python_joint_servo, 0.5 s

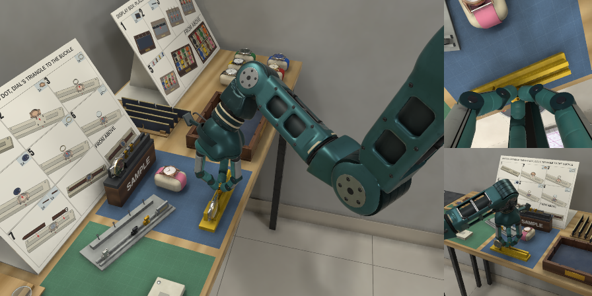R joints 28 9 98 37 -91 116, 441 -118 55, 0 0 -100, -75 -66 0, 3, tips 0 -10 152, 8 5 152, -9 5 152. Torso joints 779. Base. Camera 166 464 665, 33 -71 -63, -91 -43 0
arm.servo_j([0.492, 0.162, 1.708, 0.649, -1.586, 2.031])
arm.gripper.move(0.003)
arm.move_thumb(0.000, -0.010, 0.152)
arm.move_index(0.008, 0.005, 0.152)
arm.move_middle(-0.009, 0.005, 0.152)
torso.move(0.779)
base.move(0.000, 0.000, 0.000)

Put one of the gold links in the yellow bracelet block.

arm.servo_j([0.486, 0.153, 1.701, 0.650, -1.576, 2.019])
arm.gripper.move(0.000)
arm.move_thumb(0.000, -0.007, 0.151)
arm.move_index(0.007, 0.004, 0.151)
arm.move_middle(-0.005, 0.001, 0.150)
